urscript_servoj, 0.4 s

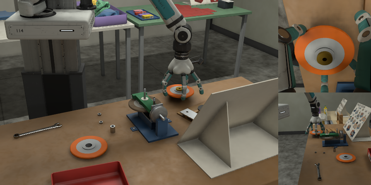R joints -80 60 83 0 37 110, 169 595 40, 0 0 -100, 86 -51 0, 117, tips 0 -68 147, 89 -29 145, 39 54 147, -39 53 147, -92 -30 145. Torso joints 861. Camera 1439 381 664, -89 3 -45, 3 100 1
servoj([-1.3899, 1.0439, 1.4488, -0.0012, 0.6423, 1.9224])
rq_move(66)
set_thumb([0.000, -0.068, 0.147])
set_index([0.089, -0.029, 0.145])
set_middle([0.039, 0.054, 0.147])
set_ring([-0.039, 0.053, 0.147])
set_little([-0.092, -0.030, 0.145])
set_torso([0.861])

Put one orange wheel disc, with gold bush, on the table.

servoj([-1.3896, 1.0721, 1.4322, -0.0009, 0.6278, 1.9220])
rq_move(90)
set_thumb([0.000, -0.053, 0.147])
set_middle([0.030, 0.042, 0.147])
set_ring([-0.030, 0.042, 0.147])
set_little([-0.091, -0.030, 0.145])
